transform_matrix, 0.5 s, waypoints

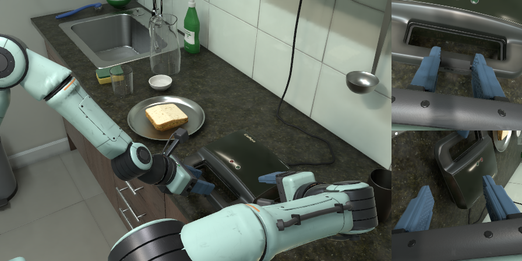R 512 -102 1057, 11 75 -65, 13 64 76, 70. L 483 101 949, 76 0 -65, 0 -100 0, 45. Camera 92 -478 1630, 43 67 -60, 84 -54 1
right matrix: -0.985 0.133 0.108 0.512 0.169 0.640 0.750 -0.102 0.030 0.757 -0.653 1.057; gripper: 0.070
left matrix: 0.646 -0.003 0.763 0.483 -0.001 -1.000 -0.004 0.101 0.763 0.002 -0.646 0.949; gripper: 0.045

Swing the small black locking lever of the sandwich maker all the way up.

right matrix: -0.985 0.133 0.108 0.513 0.169 0.640 0.750 -0.102 0.031 0.757 -0.653 1.056
left matrix: 0.646 -0.003 0.763 0.484 -0.001 -1.000 -0.004 0.101 0.763 0.002 -0.646 0.949; gripper: 0.061
